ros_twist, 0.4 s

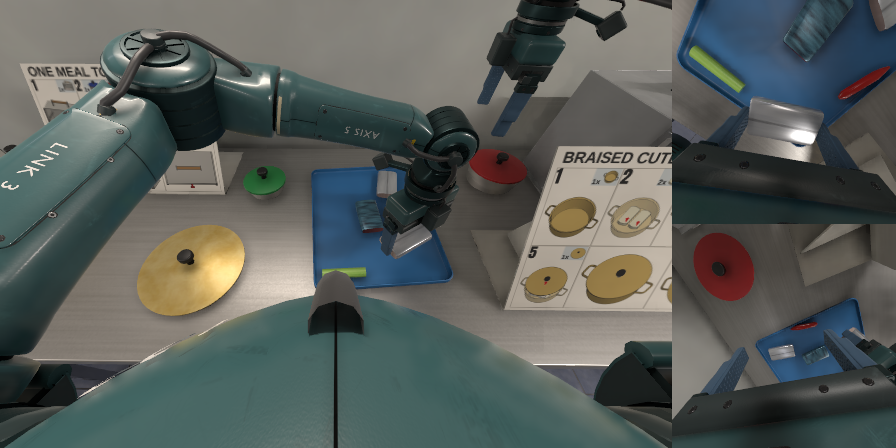R 540 -287 251, 0 0 -100, -99 15 0, 106. L 371 -136 94, 0 0 -100, 52 -85 0, 88. Base. Head 0 52. Camera 104 0 474, 62 0 -79, 0 -100 0

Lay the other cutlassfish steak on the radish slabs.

right_twist: {linear: {x: 0.000, y: 0.000, z: 0.000}, angular: {x: 0.00, y: 0.00, z: 0.00}}
right_gripper: {position: 0.106}
left_twist: {linear: {x: -0.004, y: 0.174, z: 0.082}, angular: {x: 0.01, y: 0.00, z: -0.13}}
left_gripper: {position: 0.085}
cmd_vel: {linear: {x: 0.000, y: 0.000}, angular: {z: 0.000}}
head: {pan: 0.00, tilt: 0.00}
